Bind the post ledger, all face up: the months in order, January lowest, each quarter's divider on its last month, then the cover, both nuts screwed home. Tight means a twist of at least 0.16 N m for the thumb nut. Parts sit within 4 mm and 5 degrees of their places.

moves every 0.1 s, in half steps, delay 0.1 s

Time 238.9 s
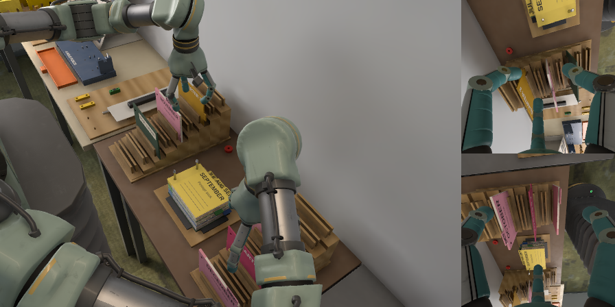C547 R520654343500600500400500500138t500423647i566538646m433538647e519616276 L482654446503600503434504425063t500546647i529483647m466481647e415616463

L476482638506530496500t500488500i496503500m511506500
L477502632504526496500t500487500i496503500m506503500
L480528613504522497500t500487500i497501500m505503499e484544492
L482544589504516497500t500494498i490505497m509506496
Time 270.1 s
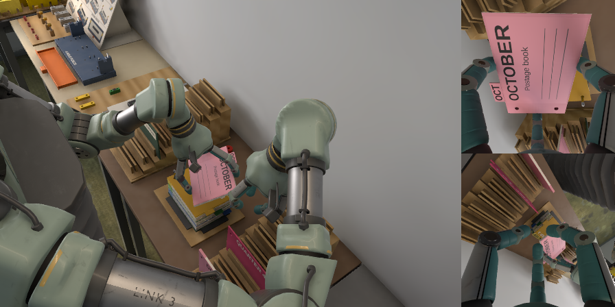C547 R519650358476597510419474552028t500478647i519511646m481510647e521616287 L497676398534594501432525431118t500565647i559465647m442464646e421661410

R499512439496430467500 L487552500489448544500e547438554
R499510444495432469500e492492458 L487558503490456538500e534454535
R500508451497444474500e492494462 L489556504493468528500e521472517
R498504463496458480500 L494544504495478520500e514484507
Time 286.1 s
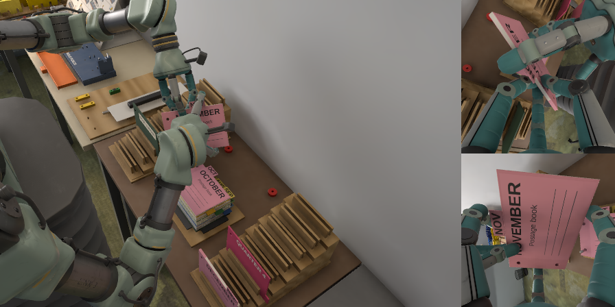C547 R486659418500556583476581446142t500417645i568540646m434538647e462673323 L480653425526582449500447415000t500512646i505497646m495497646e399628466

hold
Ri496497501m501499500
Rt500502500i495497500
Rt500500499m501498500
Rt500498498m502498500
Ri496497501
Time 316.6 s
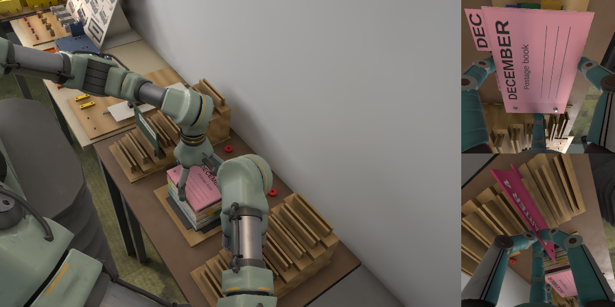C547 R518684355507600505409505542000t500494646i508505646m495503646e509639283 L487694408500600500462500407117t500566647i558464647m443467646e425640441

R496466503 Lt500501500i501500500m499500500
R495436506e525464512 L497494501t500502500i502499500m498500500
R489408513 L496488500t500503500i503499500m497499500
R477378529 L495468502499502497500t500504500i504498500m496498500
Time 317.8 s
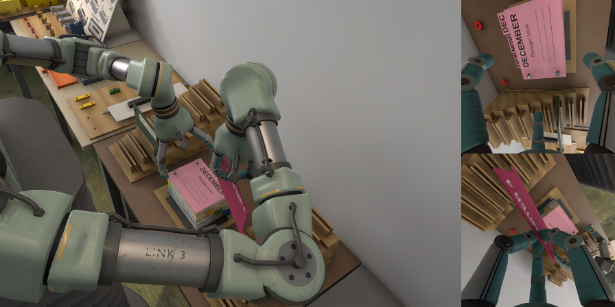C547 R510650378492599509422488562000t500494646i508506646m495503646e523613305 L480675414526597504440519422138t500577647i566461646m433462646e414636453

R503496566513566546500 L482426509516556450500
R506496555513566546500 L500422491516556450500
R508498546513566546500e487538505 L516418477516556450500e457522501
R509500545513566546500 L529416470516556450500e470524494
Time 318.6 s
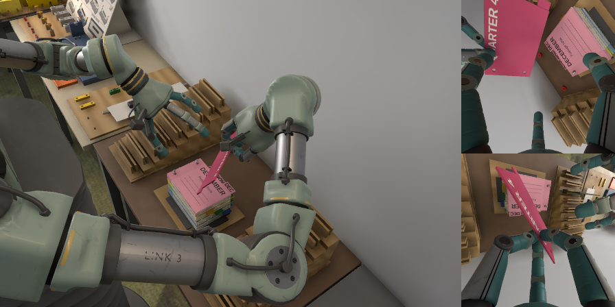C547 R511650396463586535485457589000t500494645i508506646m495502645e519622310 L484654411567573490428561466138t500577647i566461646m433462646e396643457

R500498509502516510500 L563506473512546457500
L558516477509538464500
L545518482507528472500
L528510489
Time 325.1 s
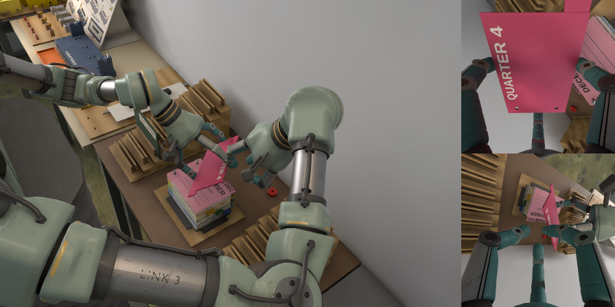C547 R517647376463589526459459581028t500478647i519511647m481511646e521617296 L500670401564576488425557465117t500563648i558464646m441466647e407653442

R506514407496428467500 L486528484488436556500
R503514421496426467500 L486530484488438556500
R502514429495428466500 L486530484489438555500
R501512436497428465500 L487534487489440553500
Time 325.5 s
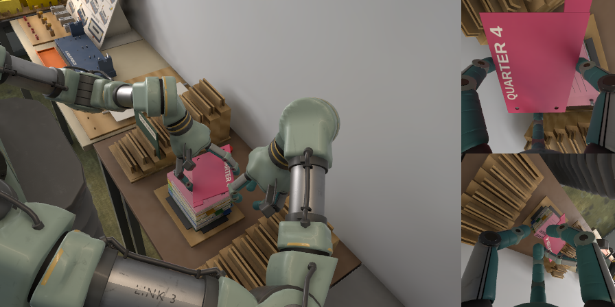C547 R519649362471595514429469563028t500478647i519511647m481511646e521616288 L498675399544590498427534441117t500563648i558464646m441466647e420649435

R500512437497428465500e495494462 L487542489489444550500
R499512439496430467500e495490462 L487552494489450544500
R500510442495434469500e494490459 L489560499490458538500
R499508453497446474500e493494465 L490556502493468528500
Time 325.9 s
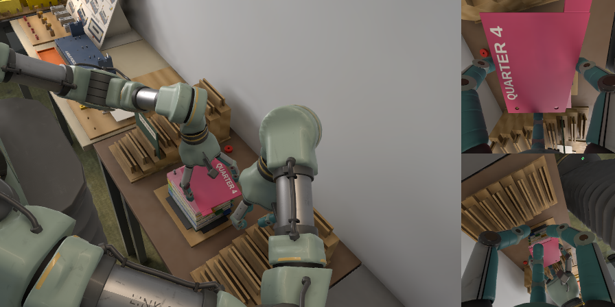C547 R520652351485599504406485531028t500478647i519511647m481511646e520615282 L496681397517599502442512419117t500563648i558464646m441466647e429644431

R497506465498458481500e491506473 L494546504496478518500
R497502479499474488500 L494528504497488510500
hold
hold
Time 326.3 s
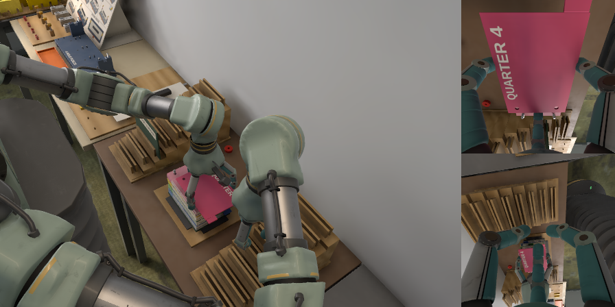C547 R520654344499600500400499502028t500478647i519511647m481511646e519615276 L494690398501600500457501410117t500563648i558464646m441466647e431644428

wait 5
R495496502
hold
hold
hold
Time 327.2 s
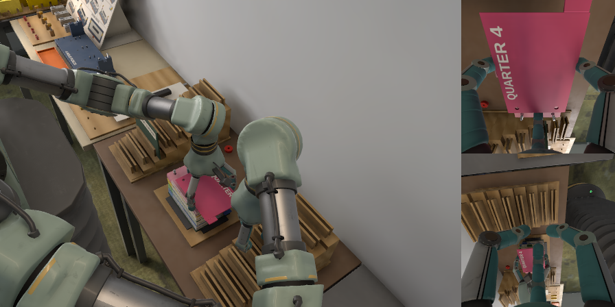C547 R520654343500600500400500500028t500478647i519511647m481511646e519615276 L494691398500600500457500410117t500563648i558464646m441466647e431644427

hold
R497498501t500496500i503502500m496502500 L490498511
Rt500487500i511506500m489506500 L482498522501500503500
Rt500480500i518510500m482510500 L470498539
Rt500475500i522513500m478513500 L463496547
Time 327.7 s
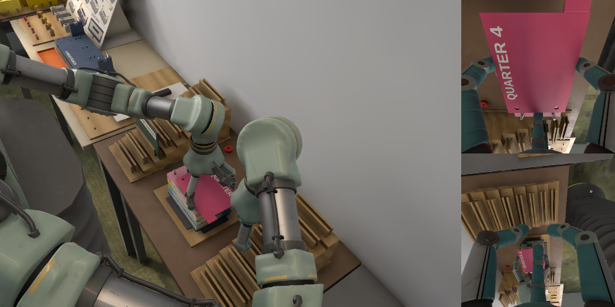C547 R520654343500600500400500500032t500476647i520512647m480512646e519615276 L494691398500600500457500410117t500563648i558464646m441466647e431644428

Rt500474500i524514500m476514500 L464496545e472504533
Rt500474500i524514500m476514500 L469498536499498502500e477506524
Rt500472500i525514500m475514500 L479500523
Rt500480499i519511499m481511499 L486500515
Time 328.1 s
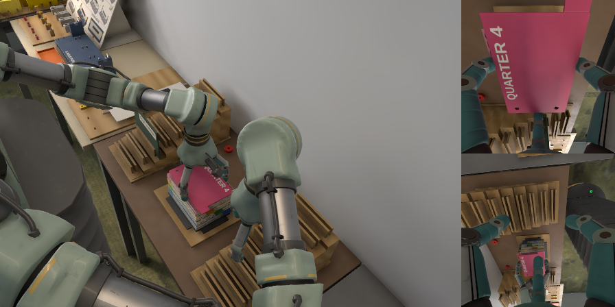C547 R520654343500600500400500500099t500442647i549529647m451529647e519615276 L489691405499600500457500410117t500563648i558464646m441466647e426645434

Rt500489499 L492502507
Rt500496499
L496504500
L496504500
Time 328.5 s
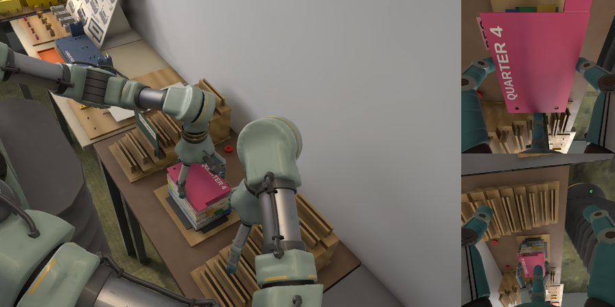C547 R520654343500600500400500500140t500422647i568539647m432539646e519615276 L488691407499600500458500409117t500563648i558464646m441466647e425645435

L496504500
L497502501
L497500501
hold
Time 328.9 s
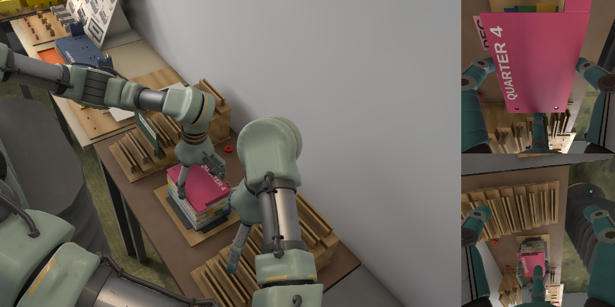C547 R520654343500600500400500500142t500421646i568539646m432539646e519615276 L487692407498600500458499409117t500563648i558464646m441466647e424646435

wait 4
L497498501
hold
hold
hold
L496500500
L496504500
L496506500
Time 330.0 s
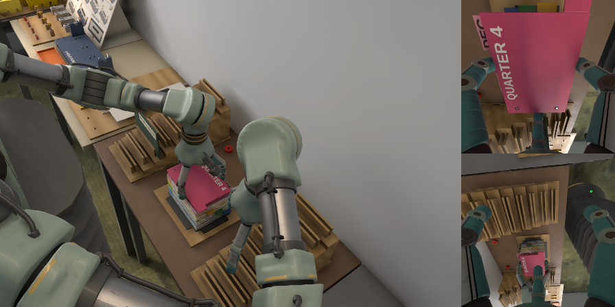C547 R520654343500600500400500500142t500421646i568539646m432539646e519615276 L488693407498600500458500409117t500563648i558464646m441466647e424646435

L497506501
hold
hold
hold
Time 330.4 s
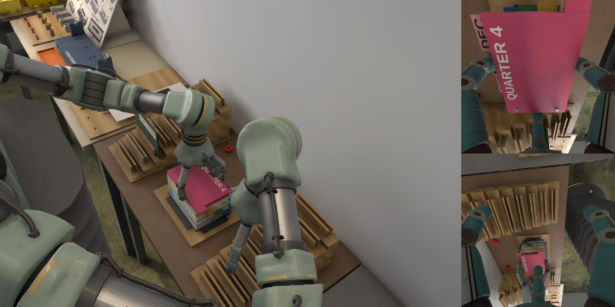C547 R520654343500600500400500500142t500421646i568539646m432539646e519615276 L487694407499600500458500409117t500563648i559464646m441466647e424647434

Lt500493501i495506501m501500500
L496496500t500498500i498502500m501500500
Lt500501500i501500500m499500500
L496490500t500502500i502499500m498500500
L498474499t500503500i503499500m497499500
L498458499t500504500i503498500m496498500
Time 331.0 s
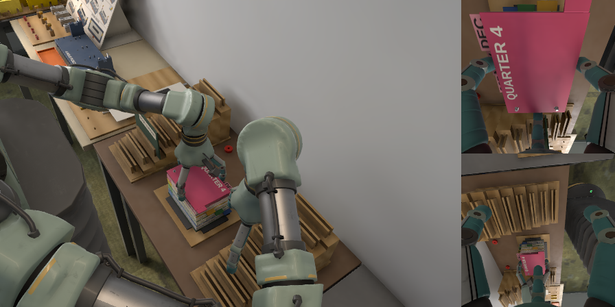C547 R520654343500600500400500500142t500421646i568539646m432539646e519615276 L487694407499600500458500409121t500565648i560463646m440465647e424647434

L497444501t500508500i505498501m495497500
L496444500t500508500i504499501
L497456501t500506499i502501501
Le510486503
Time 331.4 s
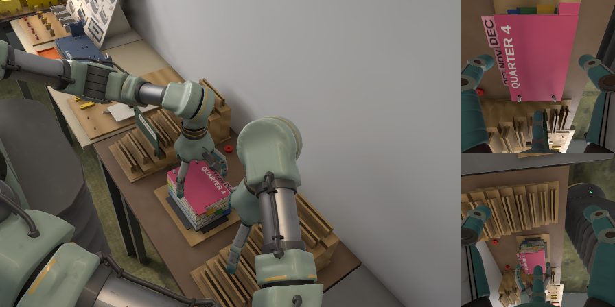C547 R520654343500600500400500500142t500421646i568539646m432539646e519615276 L487687407499600500458500409134t500573648i566460646m435463647e426642437

hold
hold
L496496500
hold
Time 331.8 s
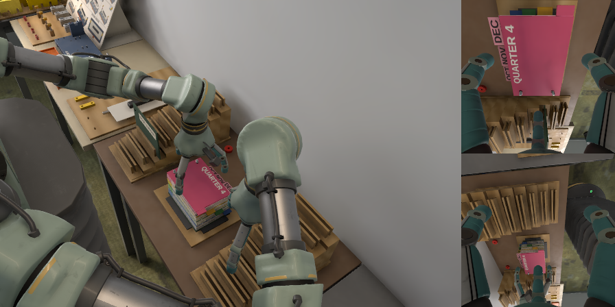C547 R520654343500600500400500500142t500421646i568539646m432539646e519615276 L488684407499600500458500409136t500576647i566462647m434462647e427640438

L495496502500502500500t500495500i497502500m504502500
L491488509500504500500t500488500i490506500m510506500
L483476516501506498500t500488500i490506500m510506500e496478527
L470458534501512498500t500492500i490506500m510505500e487458554
L456440548502516496500t500496500i490506500m510505500
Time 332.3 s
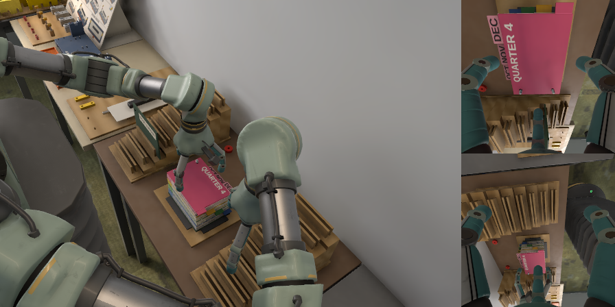C547 R520654343500600500400500500142t500421646i568539646m432539646e519615276 L487684408498600500457500410116t500566647i558467647m442467647e426640440

L445428562504522497500t500497500i490506500m510506500
L438422570504524497500t500495500i490506500m510506500
L433426576504526497500t500493500i490506500m510506500e445448575
L429434581503526499500t500491500i490506500m510506500e432460569
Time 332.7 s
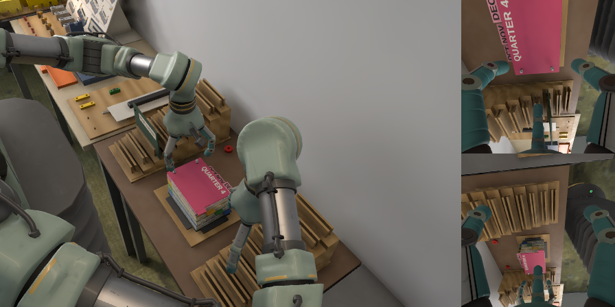C547 R520654343500600500400500500142t500421646i568539646m432539646e519615276 L480674416501600502448502414095t500560647i546473647m454473647e421631451

L423450587504528497500t500491500i490506500m510506500
L421462592504528497500t500492500i490506500m510506500
L417472595504530497500t500492500i489506500m511506500
L416478597504528497500t500488500i489506500m511506500e395500544
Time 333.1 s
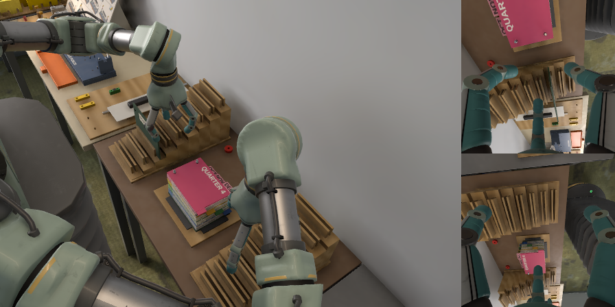C547 R520654343500600500400500500142t500421646i568539646m432539646e519615276 L471666427502600503438504422073t500551647i536479647m464479647e410625462

L416484597504528497500t500488500i489506500m511506500e393508536
L417492595504528497500t500488500i491505500m506504500e392518524
L421506592504526497500t500487500i495503500m505503500e392526515
L424522585504522497500t500487500i497502500m504502500e398536503
